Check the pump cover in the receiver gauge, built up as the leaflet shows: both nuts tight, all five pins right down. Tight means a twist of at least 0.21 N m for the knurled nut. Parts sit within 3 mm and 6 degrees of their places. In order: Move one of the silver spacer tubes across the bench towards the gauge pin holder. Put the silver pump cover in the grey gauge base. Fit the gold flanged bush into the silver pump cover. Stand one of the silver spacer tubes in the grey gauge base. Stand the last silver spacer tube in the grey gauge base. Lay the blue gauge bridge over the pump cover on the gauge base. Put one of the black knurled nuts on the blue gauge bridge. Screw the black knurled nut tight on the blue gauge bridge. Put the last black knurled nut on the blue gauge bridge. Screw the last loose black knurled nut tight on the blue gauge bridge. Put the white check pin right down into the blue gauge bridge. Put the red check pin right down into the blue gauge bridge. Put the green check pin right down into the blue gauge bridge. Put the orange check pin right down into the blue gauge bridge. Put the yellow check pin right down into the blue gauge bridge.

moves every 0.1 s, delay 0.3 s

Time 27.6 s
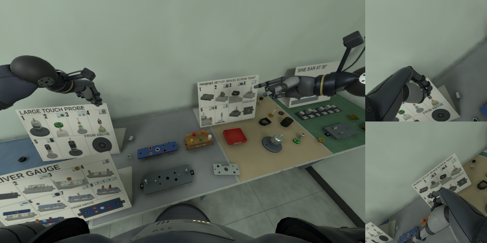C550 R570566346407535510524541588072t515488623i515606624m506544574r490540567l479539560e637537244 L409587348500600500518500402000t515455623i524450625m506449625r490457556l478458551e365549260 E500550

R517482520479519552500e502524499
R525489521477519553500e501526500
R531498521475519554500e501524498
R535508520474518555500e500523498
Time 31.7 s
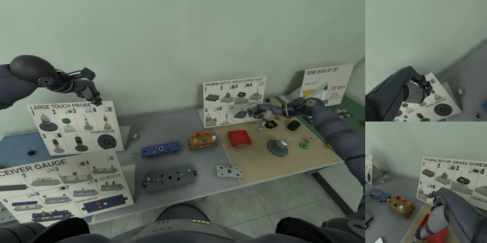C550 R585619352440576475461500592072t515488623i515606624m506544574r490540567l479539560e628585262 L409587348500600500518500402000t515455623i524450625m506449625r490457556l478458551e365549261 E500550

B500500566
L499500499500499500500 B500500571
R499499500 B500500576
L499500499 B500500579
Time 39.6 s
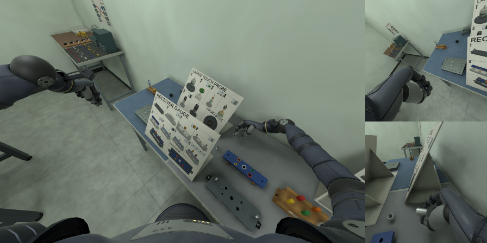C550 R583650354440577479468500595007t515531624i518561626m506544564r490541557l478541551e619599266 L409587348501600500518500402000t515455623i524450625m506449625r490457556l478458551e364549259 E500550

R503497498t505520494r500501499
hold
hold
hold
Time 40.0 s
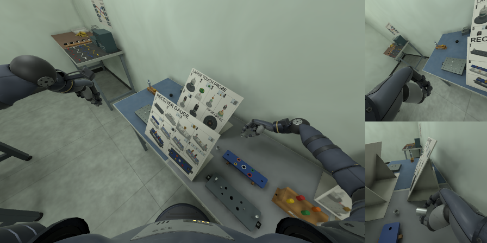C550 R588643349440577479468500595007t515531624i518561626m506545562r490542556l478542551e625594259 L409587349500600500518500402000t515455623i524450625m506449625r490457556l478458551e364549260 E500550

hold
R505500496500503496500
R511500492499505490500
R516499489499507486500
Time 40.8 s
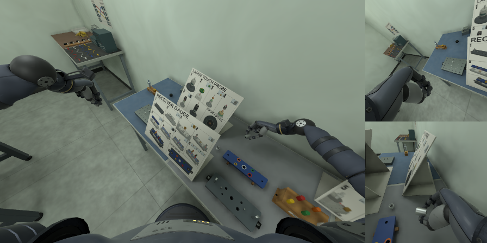C550 R593644346450585483476506597008t517530624i518561626m506545562r490543556l478542551e629588255 L409587348500600500518500402000t515455623i524450625m506449625r490457556l478458551e364549259 E500550

R519500487498509483500
R519501487498508483500
R519501487498508483500
R520501487498509483500
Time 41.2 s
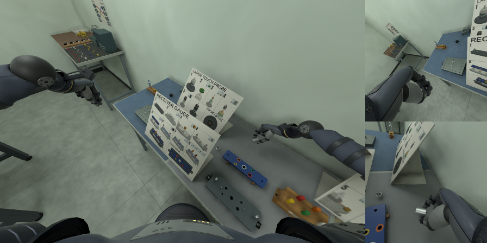C550 R603645340471595486491512599008t517530624i518561626m506545562r490543556l478542551e635576248 L409587348500600500518500402000t515455623i524450625m506449625r490457556l478458551e364549260 E500550

R520501487498509483500
R520502488498509483500
R519503487498509483500
R519502487499509483500
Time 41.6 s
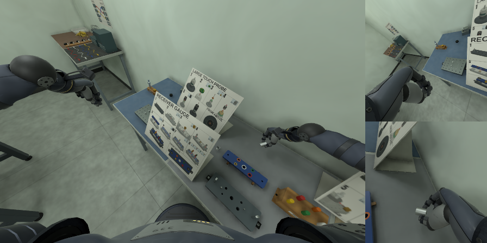C550 R612645335494599486508515599008t517530624i518560626m506545562r490543556l478542551e637568246 L409587348500600500518500402000t515455623i524450625m506449625r490457556l478458551e364549260 E500550

R519502488499508483500
R519503488498508483500
R518503488498509483500
R518503488498509483500
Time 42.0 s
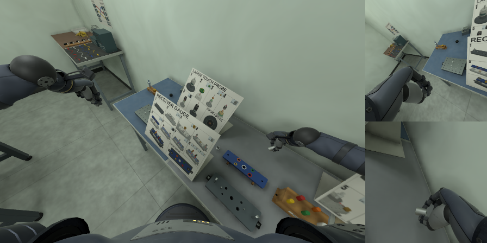C550 R621646329516597483524513596008t517530624i518560626m506545562r490543556l478542551e638566245 L409587348500600500518500402000t515455623i524450625m506449625r490457556l478458551e364549260 E500550

R519503488498509483500
R519503488498509482500
R519502488498509482500
R518503488498509483500
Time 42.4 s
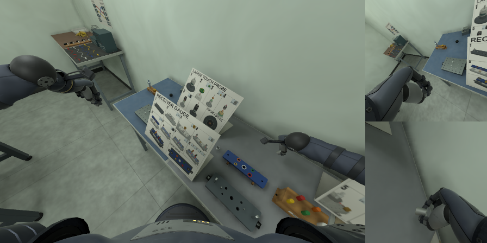C550 R631647323540589476541506591008t517530624i518560626m506545562r490543556l478542551e637571245 L409587348500600500518500402000t515455623i524450625m506449625r490457556l478458551e364549260 E500550

R518505489498508484500
R514507491498507485500
R510508494498506487500e493517508
R507511495499504492500e494513506
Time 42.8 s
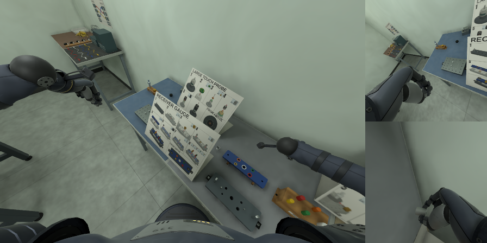C550 R639648318555578469551498586008t517530624i518560626m506545562r490543556l478542551e635577246 L409587348500600500518500402000t515455623i524450625m506449625r490457556l478458551e364549260 E500550

R507513496500502496500
R505516497
R503517499
R501517500
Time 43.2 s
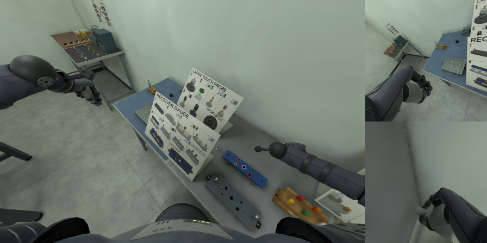C550 R644652316564568463557491582008t517530624i518560626m506545562r490543556l478542551e632584249 L409587348500600500518500402000t515455623i524450625m506449625r490457556l478458551e364549259 E500550

R501516500
R500510500
R500503500
hold
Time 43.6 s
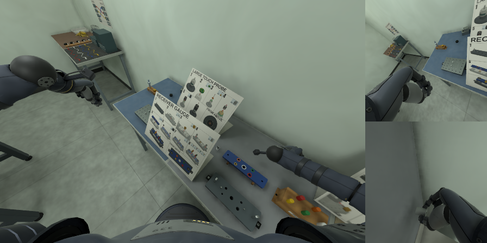C550 R645659315564568463557490582008t517530624i518560626m506545562r490543556l478542551e630588249 L409587348500600500518500402000t515455623i524450625m506449625r490457556l478458551e364549260 E500550

hold
hold
R500501500498500500500
R500503501494500501500
R500504501494500501500
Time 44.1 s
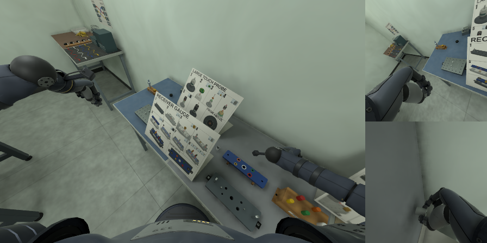C550 R645661315564568463557490582008t517530624i518560626m506545562r490543556l478542551e630589249 L409587348500600500518500402000t515455623i524450625m506449625r490457556l478458551e364549260 E500550

R500504501
R499503500499500500500
R499502500t504521493i501480492
hold
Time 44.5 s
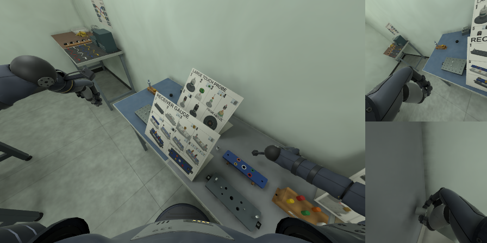C550 R645663315563566459557496582008t517530624i518560626m506545562r490543556l478542551e629591250 L409587348500600500518500402000t515455623i524450625m506449625r490457556l478458551e364549259 E500550

R500502500
R500503500t500520493i503481493
R499503500
R500499500
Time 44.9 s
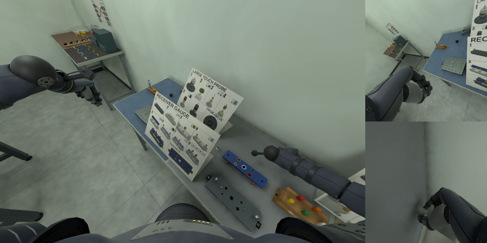C550 R645663316563565459557496582007t520530625i516560625m506545562r490543556l478542551e628591251 L409587348500600500518500402000t515455623i524450625m506449625r490457556l478458551e364549260 E500550

hold
hold
Rt499519493
hold
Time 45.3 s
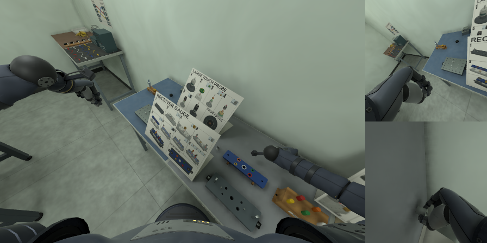C550 R645663316563565459557496582007t519531624i515561626m506545562r490543556l478542551e628592251 L409587348500600500518500402000t515455623i524450625m506449625r490457556l478458551e365549260 E500550

hold
R499500500t500510498i502489497
Rt501500500i500499500
Rt501499500i500501500
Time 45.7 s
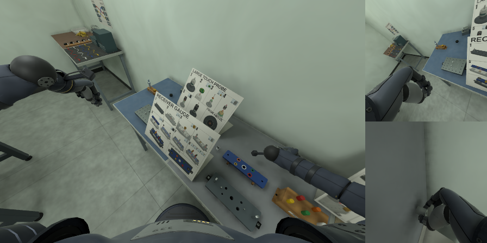C550 R645663316563565459557496582007t518531624i515561626m506545562r490543556l478542551e628592251 L409587348500600500518500402000t515455623i524450625m506449625r490457556l478458551e364549260 E500550

Rt501498500i500503500
Rt500497500i499503500
Rt499492500i500509500m500500502r500499502l500499501
Rt498489500i500512499m500499507r501497503l501497503
Rt497492500m500499505r500498506l500498504
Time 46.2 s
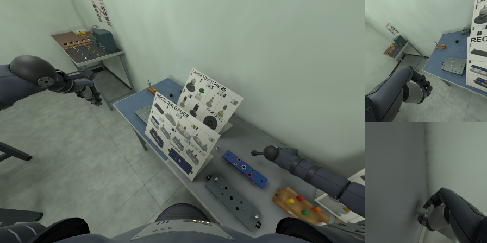C550 R645663316563565459557496582011t519529624i515563626m506545562r490543556l478542551e628592251 L409587348500600500518500402000t515455623i524450625m506449625r490457556l478458551e364549260 E500550

Rm500500506r500499504l501498506
Rt498499500i500501500m500500506
Rr500500502l501500504
Rr500500502l500500502
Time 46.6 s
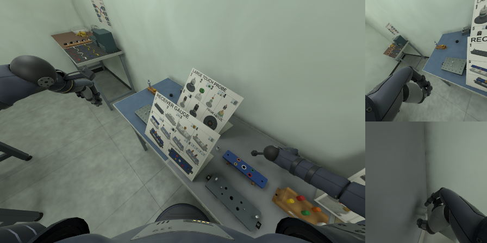C550 R645663316563565459557496582026t517519625i515575625m506544567r490540559l478540553e628592251 L409587348500600500518500402000t515455623i524450625m506449625r490457556l478458551e364549260 E500550

Rm500500502r500500502l500500502
Rr500500502
R500495500r500500502
R500485500r500500502
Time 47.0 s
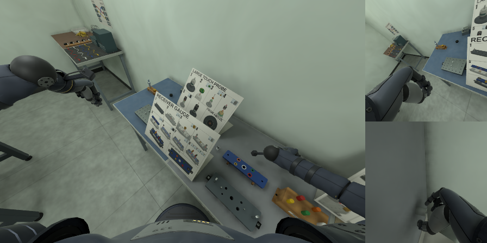C550 R645663316563565459557496582027t516518625i515576625m506544573r490540563l479539559e628592251 L409587348500600500518500402000t515455623i524450625m506449625r490457556l478458551e364549260 E500550

R500478499
R500478499
R500478500
R500477501
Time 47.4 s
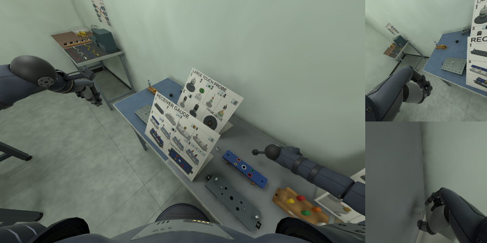C550 R645659316563566459557496582027t515518625i515576625m506544574r490540565l478539560e629590250 L409587348500600500518500402000t515455623i524450625m506449625r490457556l478458551e364549259 E500550

R500481500
R500491500
hold
hold
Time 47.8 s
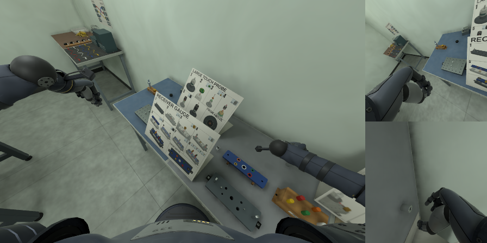C550 R645650316563566459557496582027t515518625i515576625m506544574r490540566l479539560e632584249 L409587348500600500518500402000t515455623i524450625m506449625r490457556l478458551e364549260 E500550

hold
R499483500499495503500
R498464499499489507500
R497450499498484509500
R494444498497482511500
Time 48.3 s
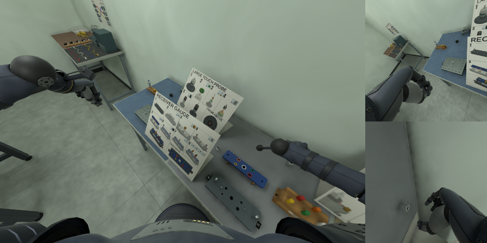C550 R645649316563565459557496582027t515518625i515576625m506544574r490540566l479539560e632583249 L409587348500600500518500402000t515455623i524450625m506449625r490457556l478458551e364549260 E500550

R493442499497480513500
R491443500496479514500e495410476
R489444501496476515500
R487445501496475517500
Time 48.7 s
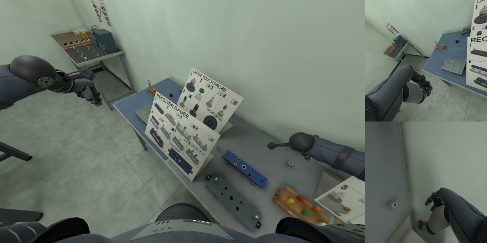C550 R643630316563572470538505592027t515518625i515576625m506544575r490540566l479539560e638559243 L409587349500600500518500402000t515455623i524450625m506449625r490457556l478458551e364549260 E500550

R484452501496475517500
R482460503497477515500e482465478
R480468505497477515500e493491481
R476474508497475517500e504512485
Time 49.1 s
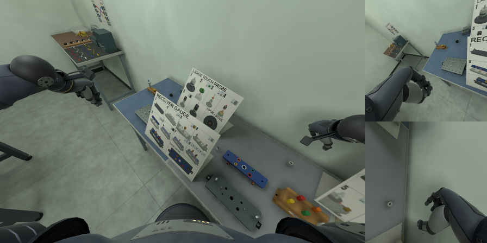C550 R639607316554583485503516599027t515518625i515576625m506544575r490540566l479539560e633523232 L409587348500600500518500402000t515455623i524450625m506449625r490457556l478458551e364549259 E500550

R470480510497473518500
R462488512497472518500
R455495513496473517500
R449499515496475516500
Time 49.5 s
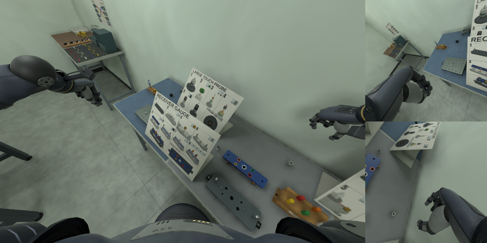C550 R629593319537593497465517592027t515518625i515576625m506544575r490540566l479539560e630516225 L409587349501600500518500402000t515455623i524450625m506449625r490457556l478458551e365549260 E500550

R447499517496476514500
R448498517497476513500
R453499515497474510500e500581556
R459500513498471505500
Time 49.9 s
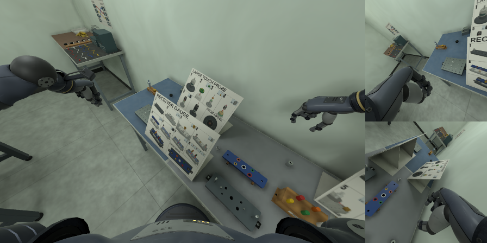C550 R609590324514599502429508570027t515518625i515576625m506544575r490540566l479539560e636534231 L409587349500600501518500402000t515455623i524450625m506449625r490457556l478458551e364549260 E500550

R462500512500468501500
R462501510500466499500
R461500509500466499500
R461500507500466500500
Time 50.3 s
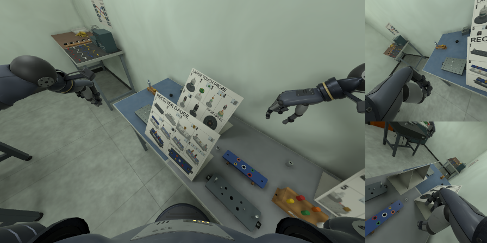C550 R588589330500600500407499537027t515518625i515576625m506544575r490540566l479539560e636564253 L409587348500600500518500402000t515455623i524450625m506449625r490457556l478458551e364549260 E500550

R462500506500466500500e473501546
R463500507500467500500e476487542
R464500508500467500500e475481540
R464501509500467500500e472480539
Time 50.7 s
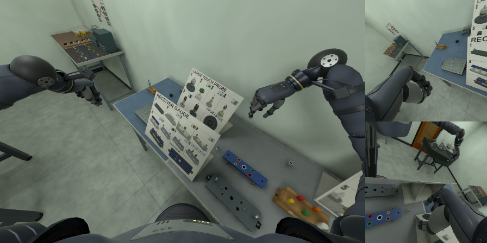C550 R572589334500600501401500488027t515518625i515576625m506544575r490540566l479539560e625577277 L409587348500600500518500402000t515455623i524450625m506449625r490457556l478458551e365549259 E500550

R465501510500468500500e471476536
R467500509500470500500e470476532
R472500507500474500500e473475526
R479500505500480500500e478480519
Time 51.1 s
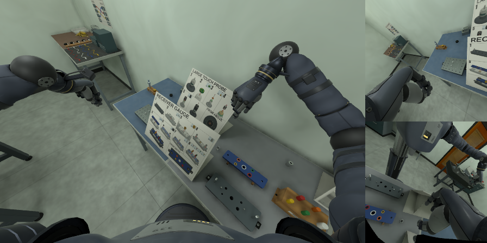C550 R556590338500600500419500441027t515518625i515576625m506544575r490540566l479539560e613570295 L409587348500600501518500402000t515455623i524450625m506449625r490457556l478458551e364549260 E500550

R487500503500488500500e485487512
R494500501500495500500
hold
hold
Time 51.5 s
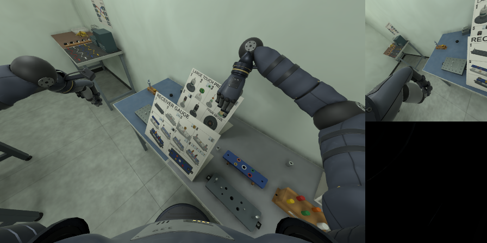C550 R545590341500600500447500415027t515518625i515576625m506544575r490540566l479539560e602560306 L409588348500600500518500402000t515455623i524450625m506449625r490457556l478458551e365549259 E500550

hold
B493500504
B480500513
B466499523
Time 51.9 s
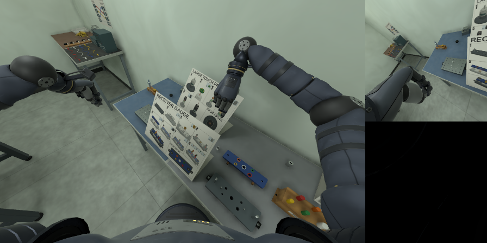C550 R543590341500600500451500413027t515518625i515576625m506544575r490540566l479539560e600559307 L409587348500600500518500402000t515455623i524450625m506449625r490457556l478458551e364549260 E500550

B454499531
R498496492 L498496490 B445498535
R499497494501499500500 B440498538
L500499498 B441498539
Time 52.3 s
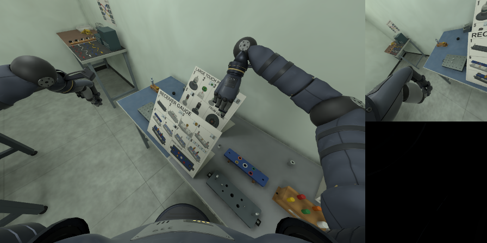C550 R543591340500600499451499413027t515518625i515576625m506544575r490540566l479539560e600559304 L409588348500600499518499402000t515455623i524450625m506449625r490457556l478458551e364549257 E500550

B445498535
B453499530
B465499522
B479499514
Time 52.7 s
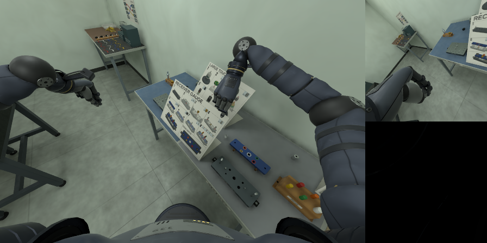C550 R543590342500600500452500412027t515518625i515576625m506544575r490540566l479539560e600559309 L409587349501600501518501402000t515455623i524450625m506449625r490457556l478458551e365549261 E500550

R502501503 L502501504 B491500503
B496500491
B495500479
L502500501 B491500468
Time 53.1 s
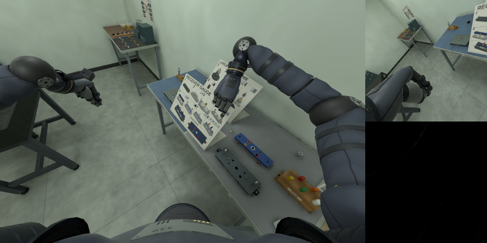C550 R543589342500600501452501412027t515518625i515576625m506544575r490540566l479539560e600559309 L409587349501600501518501402000t515455623i524450625m506449625r490457556l478458551e365549261 E500550

B486500456
R501498495501501500500 L502497496 B482501447
R501499497 B479501437
B477501431
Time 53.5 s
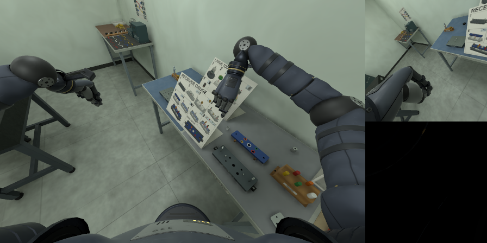C550 R543590341500600499452500412027t515518625i515576625m506544575r490540566l479539560e600559306 L409588348501600500518500402000t515455623i524450625m506449625r490457556l478458551e365549258 E500550

R501501501 B476501426
B475502422
B474502419
R501499498 L501499498 B473502420
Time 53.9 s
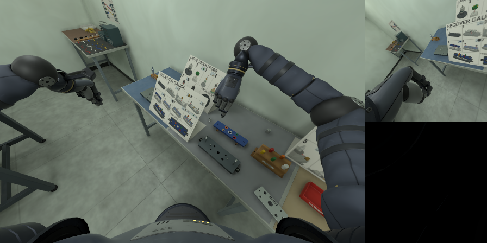C550 R543590341500600500451500413027t515518625i515576625m506544575r490540566l479539560e600559307 L409587349501600500518500402000t515455623i524450625m506449625r490457556l478458551e365549260 E500550

B474502423
B476502427
B478501433
B480501441
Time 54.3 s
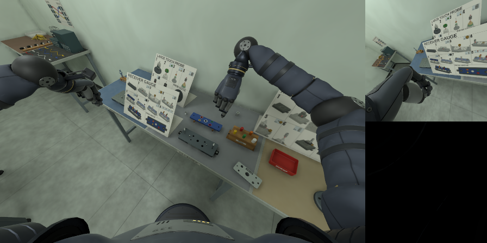C550 R543590341500600500451500413027t515518625i515576625m506544575r490540566l479539560e603559303 L409587349500600500518500402000t515455623i524450625m506449625r490457556l478458551e366549263 E500550

R498500500 B483501449
B486501459
L499500500 B490501471
R498500501 L498500500 B494500483
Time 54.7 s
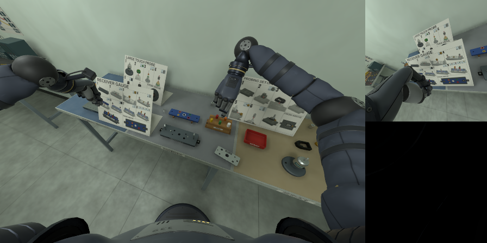C550 R543590341500600500451500413027t515518625i515576625m506544575r490540566l479539560e600559307 L410587349500600500518500402000t515455623i524450625m506449625r490457556l478458551e364549260 E500550

R497500502 L497501500
hold
hold
hold
